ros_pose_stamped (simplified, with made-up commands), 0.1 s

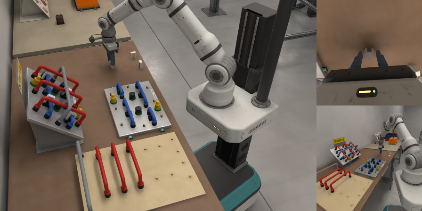R 302 -545 36, 0 1 -100, -21 -98 -1, 41. Base. Camera 1025 783 978, -47 -60 -64, -79 62 0
pose: {position: {x: 0.3023, y: -0.5450, z: 0.0363}, orientation: {x: -0.995, y: 0.103, z: 0.000, w: 0.004}}
gripper: {position: 0.0414}
base: {forward: 0.0000, left: 0.0000, turn_left: 0.000}

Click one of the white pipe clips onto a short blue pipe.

pose: {position: {x: 0.3020, y: -0.5436, z: 0.0301}, orientation: {x: -0.995, y: 0.103, z: 0.000, w: 0.003}}
base: {forward: -0.0001, left: 0.0000, turn_left: 0.000}
